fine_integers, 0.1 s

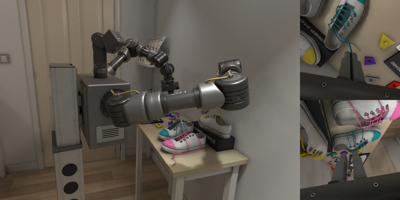R 547 -188 214, -6 59 -81, -99 -10 0, 12. L 527 87 199, 10 -26 -96, -31 91 -28, 2. Base. Camera -154 -898 507, 45 86 -25, 89 -46 4
54726,-18760,21372,-19629,17780,6435,1242,52698,8653,19854,-5087,30128,-4302,244,0,0,0

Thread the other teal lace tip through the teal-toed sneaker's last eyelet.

54734,-18758,21388,-19629,17784,6427,1242,51354,9274,22875,1333,29865,-6461,0,-10,0,0
